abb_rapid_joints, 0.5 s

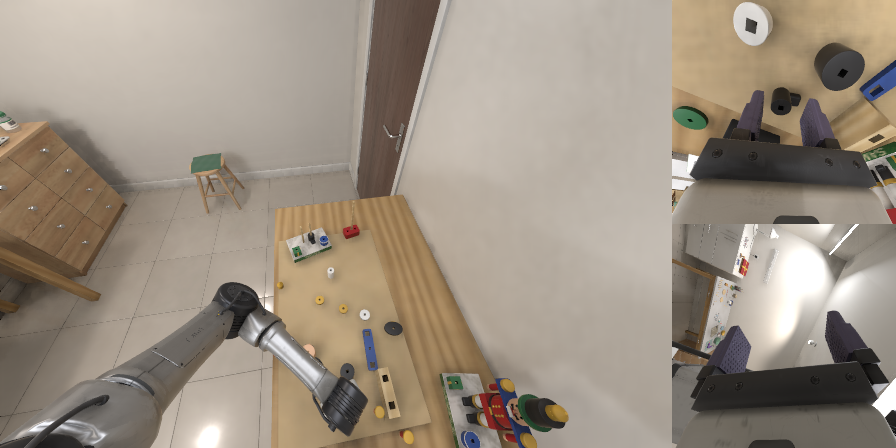R joints 139 6 9 103 143 -54 102, -157 -241 988, -85 49 -20, -41 -35 84, 94. L joints 43 21 -101 116 -143 90 158, 243 24 68, 3 5 -100, 83 -56 0, 47. Torso joints 488. Base. Head 25 51. Camera 229 32 832, 57 27 -78, 43 -90 0
T_ROB_R: MoveAbsJ [138.9,6.5,8.8,102.6,143.4,-53.7,102.2], vmax, fine, tool0;
T_ROB_R: g_MoveTo 94.0;
T_ROB_L: MoveAbsJ [43.5,20.6,-101.5,116.4,-142.5,90.5,157.6], vmax, fine, tool0;
T_ROB_L: g_MoveTo 46.9;
Set_torso [488.4];
Set_base [0.0,0.0,0.0];
Set_head [25.3,51.1];

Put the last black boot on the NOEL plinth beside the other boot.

T_ROB_L: MoveAbsJ [41.8,20.5,-102.3,113.1,-144.5,87.8,156.5], vmax, fine, tool0;
Set_base [0.1,0.1,0.0];
